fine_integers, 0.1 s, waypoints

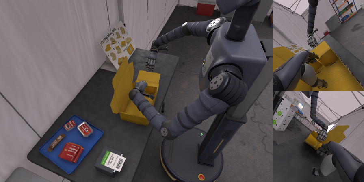R 443 -365 829, 2 52 -86, 3 86 52, 52, tips 15 13 125, 21 80 126, 4 80 126, -13 79 122, -28 79 109. L 453 -94 835, -2 -37 -93, 3 93 -37, 80, tips 15 1 125, 21 -96 126, 4 -91 126, -12 -93 122, -28 -93 108. Base. Camera 272 733 1759, 19 -65 -73, -97 -25 -3
44342,-36520,82907,465,30185,8384,5175,1494,1311,12461,2116,8017,12577,410,7956,12584,-1274,7911,12166,-2798,7858,10921,45326,-9444,83491,-578,-30768,5877,7993,1459,142,12494,2108,-9567,12599,421,-9133,12645,-1238,-9252,12230,-2775,-9292,10761,0,0,0

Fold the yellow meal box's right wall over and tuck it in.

44352,-36528,81315,464,30192,8378,4162,1494,1747,12409,2116,7371,12577,408,7506,12573,-1274,7565,12165,-2788,7737,10938,46443,-12507,83071,-574,-30760,6013,9600,1468,1211,12355,2103,-10615,12474,424,-10578,12538,-1234,-10687,12174,-2846,-10452,10262,-4,-2,3
